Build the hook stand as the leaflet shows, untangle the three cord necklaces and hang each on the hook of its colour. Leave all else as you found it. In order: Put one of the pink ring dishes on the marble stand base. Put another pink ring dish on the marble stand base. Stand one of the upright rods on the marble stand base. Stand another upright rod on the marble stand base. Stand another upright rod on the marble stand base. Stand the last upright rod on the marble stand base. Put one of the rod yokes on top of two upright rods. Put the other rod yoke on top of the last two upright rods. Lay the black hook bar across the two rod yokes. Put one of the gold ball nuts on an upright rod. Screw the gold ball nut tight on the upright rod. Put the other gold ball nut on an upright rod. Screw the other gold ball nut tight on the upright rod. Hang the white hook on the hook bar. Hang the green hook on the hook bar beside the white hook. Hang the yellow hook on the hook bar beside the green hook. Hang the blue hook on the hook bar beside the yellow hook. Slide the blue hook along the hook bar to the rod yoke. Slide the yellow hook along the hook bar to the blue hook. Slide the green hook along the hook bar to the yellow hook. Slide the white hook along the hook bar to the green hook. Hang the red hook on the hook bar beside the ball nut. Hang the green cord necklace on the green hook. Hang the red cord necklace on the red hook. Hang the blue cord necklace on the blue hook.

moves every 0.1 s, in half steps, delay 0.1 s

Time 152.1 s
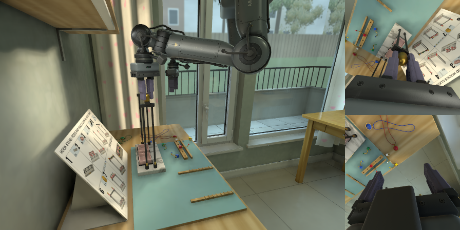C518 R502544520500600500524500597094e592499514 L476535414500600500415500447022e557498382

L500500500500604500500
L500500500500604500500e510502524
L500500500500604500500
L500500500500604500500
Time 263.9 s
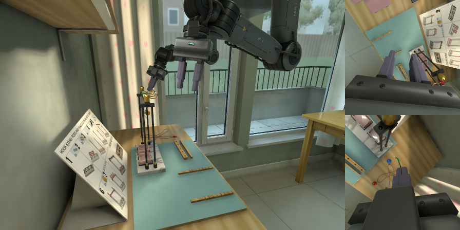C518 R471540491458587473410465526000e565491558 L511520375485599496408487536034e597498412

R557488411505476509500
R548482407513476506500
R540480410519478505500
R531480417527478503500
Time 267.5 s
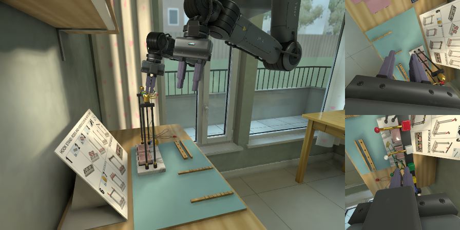C518 R474530446480598495405479476009e537499519 L511520375485599496408487536034e597498412

R516476519502494499500
R528488539503488501500
R539498558503482501500
R549504573504478500500e560504560
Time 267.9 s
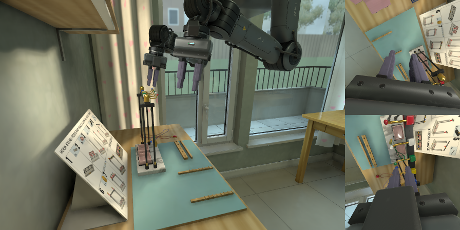C518 R479527452480598495407479469015e544500525 L511520375485599496408487536034e597498412

R550508577504474500500e568498565
R541520578503474498500
R533538576505474497500
R523560575507474496500
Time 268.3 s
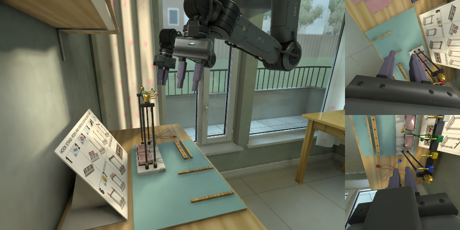C518 R489530469482598494415481451015e560498537 L511520375485599496408487536034e597498412

R511576575507472496500
R501586569507474496500
R493594564507476496500
R489598560506476494500
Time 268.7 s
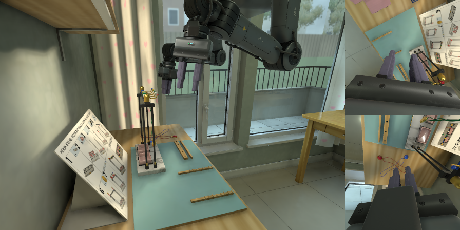C518 R490550486487599496427488432015e573496538 L511520375485599496408487536034e597498412

R488598555506476494500
R485600550506474494500
R483602550507472496500
R482602541506470494500
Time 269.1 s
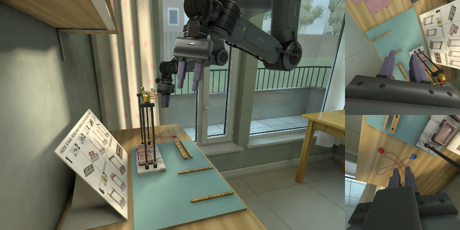C518 R488570496492600498440493420015e569497538 L511520375485599496408487536034e597498412

R482604533505466493500e442508508
R479600524503464494500e433506504
R481592516503466494500e428504503
R484570512501472495500
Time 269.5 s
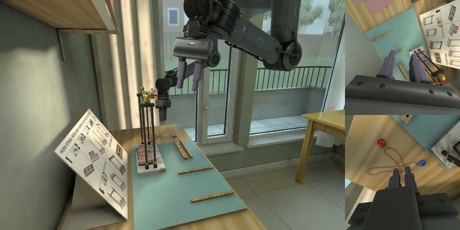C518 R484593503497600500462499407015e555498539 L511520375485599496408487536034e597498412

R491546508501480497500
R496522505
hold
R500500500500500500500
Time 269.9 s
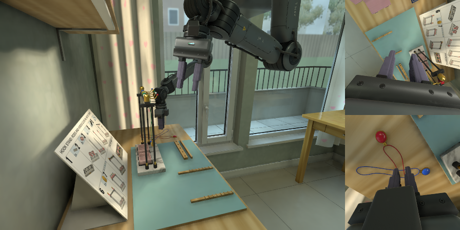C518 R482601504499600500474500403015e549498539 L511520375485599496408487536034e597498412

hold
R502504499
R502524499500498500500
R502544499499496498500
R500550500
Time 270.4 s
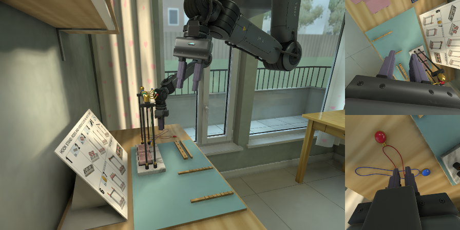C518 R482606504500600500475500403015e546498538 L511520375485599496408487536034e597498412

R500546500500498500500
R503542501
R500536500
R500528500
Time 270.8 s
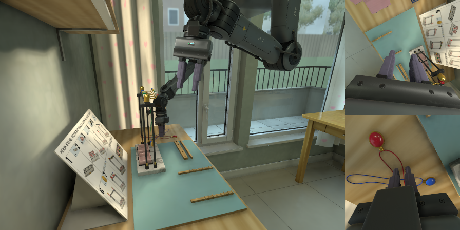C518 R482615504500600500476500403015e539498534 L511520375485599496408487536034e597498412

R498520501
R501512502
hold
R500506500500500500486
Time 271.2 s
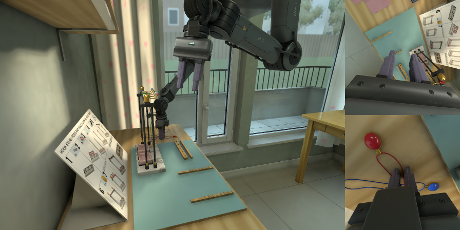C518 R482618504500600500476500403015e537498533 L511520375485599496408487536034e597498412

hold
hold
hold
hold
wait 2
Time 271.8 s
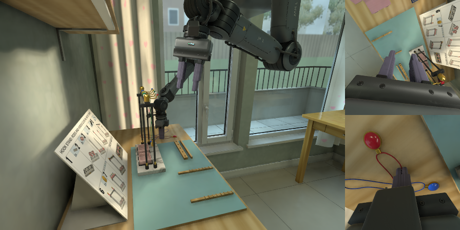C518 R482618504500600500476500403001e537498533 L511520375485599496408487536034e597498412

hold
R504480500
R507454500499500503500e550504531
R518432508499500510500e580500550
R533420509496500516500e598490568
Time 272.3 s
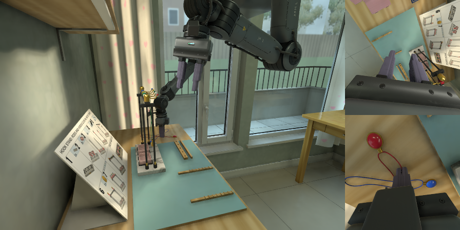C518 R484609505497600499476499403000e547498539 L511520375484599496408487536034e597498412

R543406510495500519500e602478580
R545392511495500519500e597468580
R544386509496500516500e587460574
R543386510496500516500e574454568
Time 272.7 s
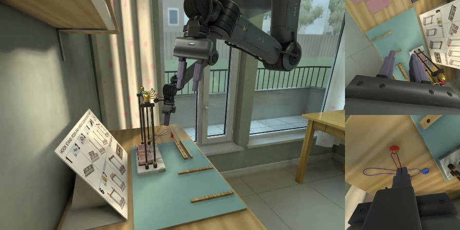C518 R492590507485599496477493403000e568492556 L511520375485599496408487536034e597498412

R540384509497500515500e564448567
R537384508496500514500e553446564
R526384505495498512500e542448556
R516386504497498511500e532454546
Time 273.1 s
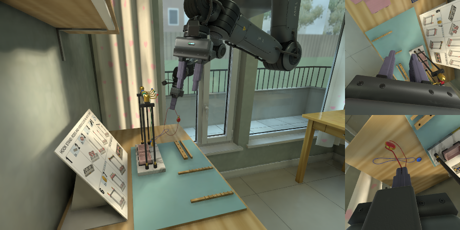C518 R501562508473596493479487403000e580481569 L511520375485599496408487536034e597498412

R508408502499500510500e522466534
R504436500500500507500e512478521
R502466499e506488510
R498488501e502496503
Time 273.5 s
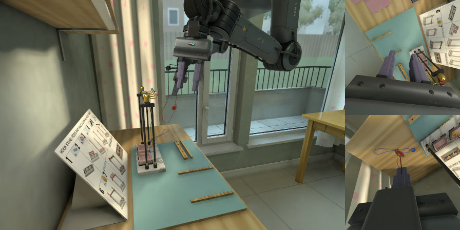C518 R502547509468594492479485403000e583475574 L511520375485599496408487536034e597498412

hold
hold
hold
hold
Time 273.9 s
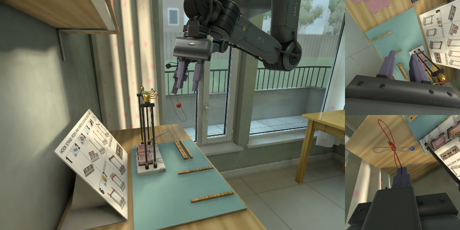C518 R502547509468594493480485403000e583475574 L511520375485599496408487536034e597498412

hold
hold
hold
hold
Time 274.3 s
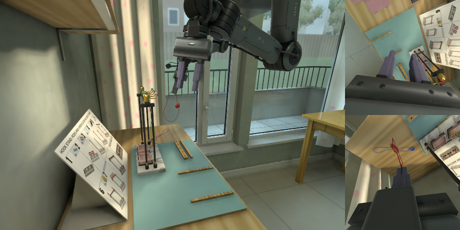C518 R502547509468594493479485403000e583475574 L511520375485599496408487536034e597498412

hold
hold
hold
hold
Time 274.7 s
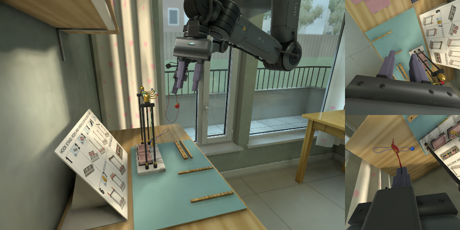C518 R502547509468594493479485403000e583475574 L511520375485599496408487536034e597498412

hold
R497498488
R496494472497502499500
R495488459495508499500
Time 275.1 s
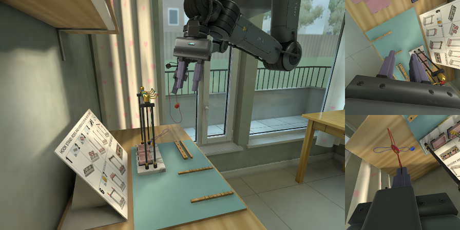C518 R502546506468594492479485403000e582477573 L511520375485599496408487536034e597498412

R496486449494514497500
R492486438488522495500
R489484425485530495500
R492482410483534494500
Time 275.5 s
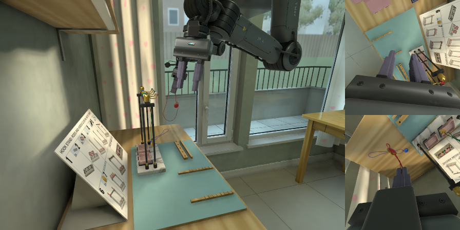C518 R500544495470595490466479408000e574484568 L511520375485599496408487536034e597498412

R486478404483536494500
R490478395482536492500
R489478390483536494500
R491478389483536494500
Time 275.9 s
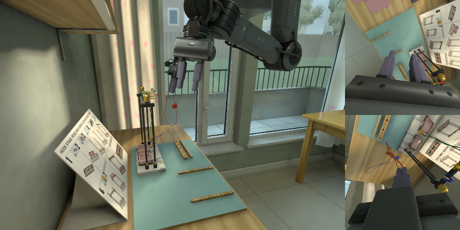C518 R498539473471595485441470425000e552492559 L511520375485599496408487536034e597498412

R489478390485536495500
R492480391486538496500
R490480399487540501500
R488482412489540502500
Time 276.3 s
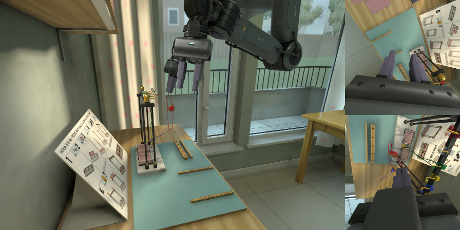C518 R495534447467593484420464452000e530494542 L511520375484599496408487536034e597498412

R487482422492538502500
R483484431495532503500
R478488443498524501500
R476492454500514496500
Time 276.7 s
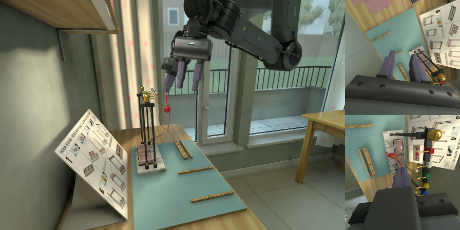C518 R492531433462592489412461472000e517492525 L511520375485599496408487536034e597498412

R474494464500508493500
R473496474501504490500
R470498480503502489500
R474500487503500489500
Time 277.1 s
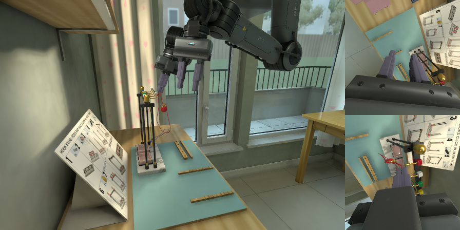C518 R485530425469595492408468477000e521494515 L511520375485599496408487536034e597498412

R479500491502500492500
R481500495501500495500
R478500494501500497500
R484508496501500495500
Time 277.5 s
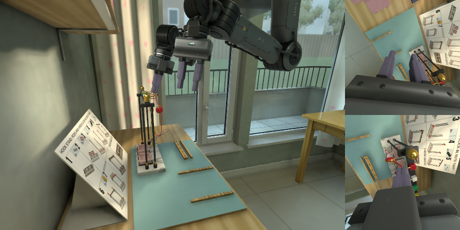C518 R480530423473596494407473477000e524494510 L511520375485599496408487536034e597498412

R493518500502500492500
R500522500501500490500
R503518501502500492500
R500510500
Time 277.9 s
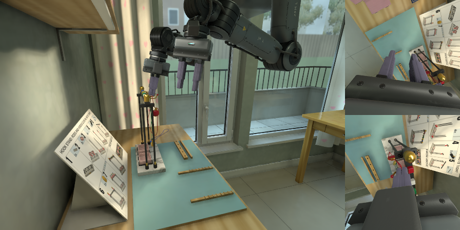C518 R480534423480598495405479476000e527495506 L511520375485599496408487536034e597498412

hold
hold
hold
R501500502499500498510
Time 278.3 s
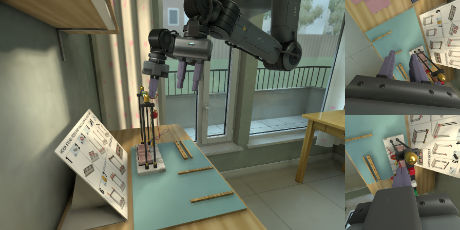C518 R479535423480598495405480476000e527494506 L511520375485599496408487536034e597498412

R501500502499500498509
hold
hold
hold
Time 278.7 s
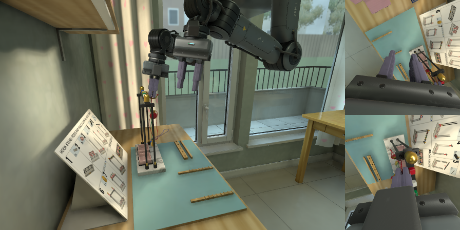C518 R479535423481598495405480476009e528495506 L511520375485599496408487536034e597498412

hold
hold
hold
hold
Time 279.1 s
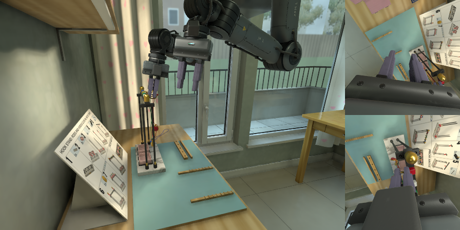C518 R479535423481598495405480476009e528495506 L511520375485599496408487536034e597498412

hold
hold
hold
hold
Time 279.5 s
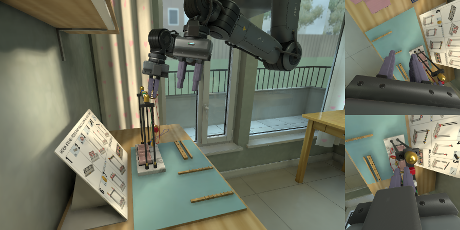C518 R479535423481598495405480476009e528495506 L511520375485599496408487536034e597498412

hold
hold
hold
hold
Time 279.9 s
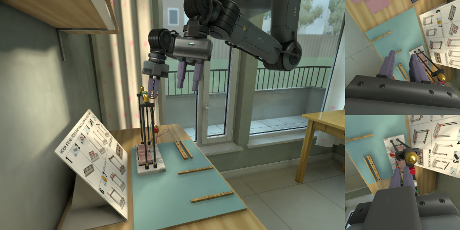C518 R479535423481598495405480476009e528495506 L511520375485599496408487536034e597498412

hold
hold
hold
hold
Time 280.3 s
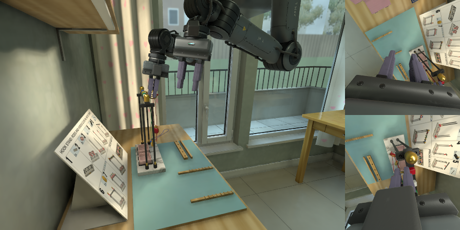C518 R479535423481598495405480476009e528495506 L511520375485599496408487536034e597498412

hold
hold
hold
hold
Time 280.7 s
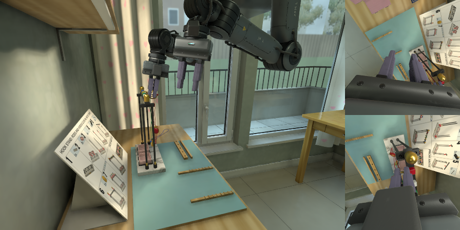C518 R479535423481598495405480476009e528495506 L511520375485599496408487536034e597498412

hold
hold
hold
hold
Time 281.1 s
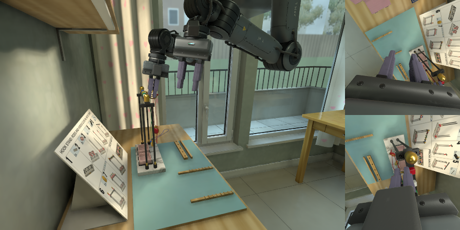C518 R479535423481598495405480476009e528495506 L511520375485599496408487536034e597498412

hold
hold
hold
hold
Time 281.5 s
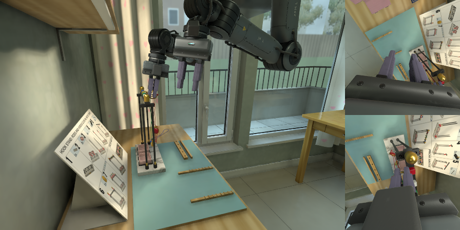C518 R479535423481598495405480476009e528495506 L511520375485599496408487536034e597498412

hold
hold
hold
hold
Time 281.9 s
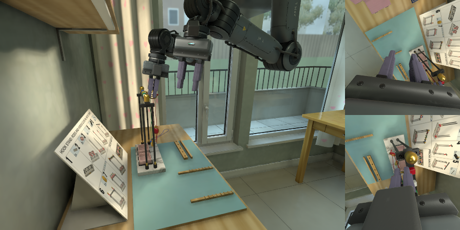C518 R479535423481598495405480476009e528495506 L511520375485599496408487536034e597498412

hold
hold
hold
hold
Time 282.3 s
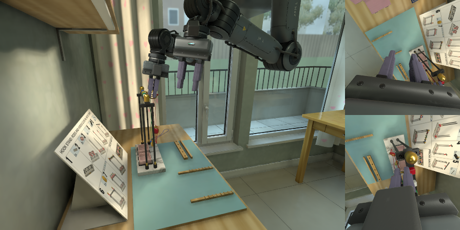C518 R479535423481598495405480476009e528495506 L511520375485599496408487536034e597498412

hold
hold
hold
hold
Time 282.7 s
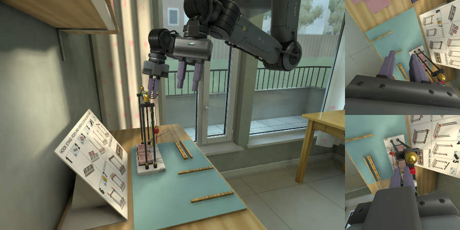C518 R479535423481598495405480476009e528495506 L511520375485599496408487536034e597498412

R502480499
R504462502500500500505
R504464511e483496510
R509476523497500499500
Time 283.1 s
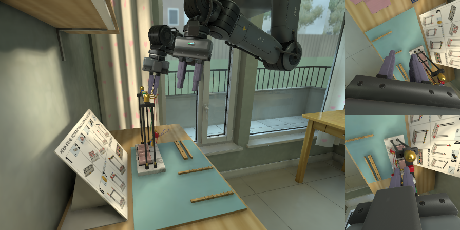C518 R480529424481598495405480476009e526494507 L511520375485599496408487536034e597498412

R517486546493502500500
R526496568490504499500
R532500588488504500500
R537502599487504501500
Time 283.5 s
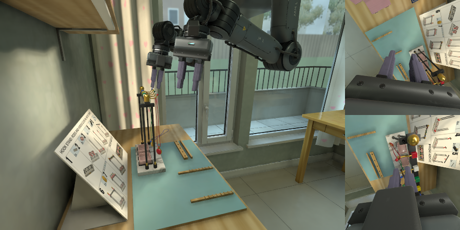C518 R485527438481597488404479480014e532498522 L511520375485599496408487536034e597498412

R537516603489508502500
R533532604494510501500
R528548600500512500500e564488586
R525562594505514501500e553484575
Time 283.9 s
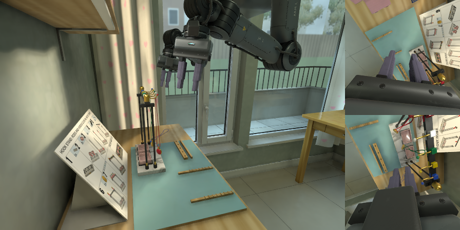C518 R492531458479596484404477487014e549497543 L511520375485599496408487536034e597498412

R519574588511516503500
R517582585513518502500
R512588581514518501500
R510590577514516501500
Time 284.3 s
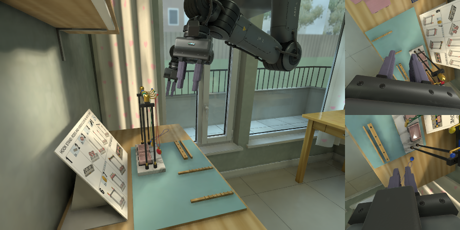C518 R497548478477597494403477497014e559494554 L511520375485599496408487536034e597498412

R507588579513516499500
R505586580511516498500
R501584581508514498500
R497582583506514494500e566498455
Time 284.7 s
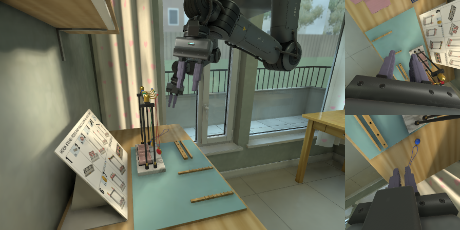C518 R498568495478597505403477507014e572492552 L511520375485599496408487536034e597498412

R492578586502514492500
R489574588498512489500
R484570592496510486500
R480566593494510485500
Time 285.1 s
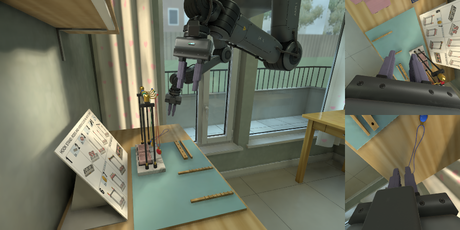C518 R496585514486599508402485516014e580494539 L511520375485599496408487536034e597498412

R478564589491508484500
R479558584491508484500
R484544565493508488500
R488530544496506493500e462510490
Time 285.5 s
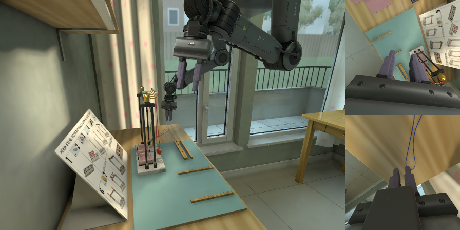C518 R492599533498600502403498523014e570498532 L511520375484599496408487536034e597498412

R496516521498502497500
R499504505
hold
hold
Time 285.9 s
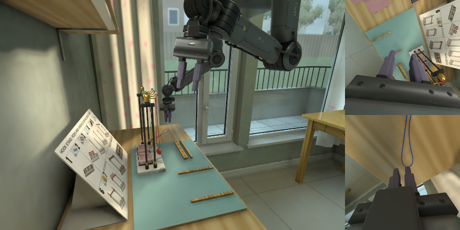C518 R491602537500600500403500524014e567498531 L511520375485599496408487536034e597498412

hold
R500522500
R500544500500502500500
R499550498
R501546497500502500500
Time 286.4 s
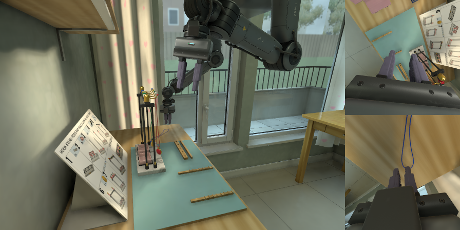C518 R491608537500600500403500525014e562499532 L511520375485599496408487536034e597498412

R502540499
R500536500
R498530501
R500520500
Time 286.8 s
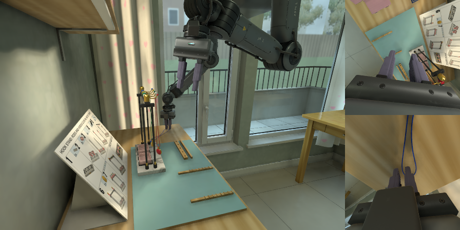C518 R491617537501600500403501526014e556499532 L511520375485599496408487536034e597498412

R501510502
hold
R500504500500500500487
hold
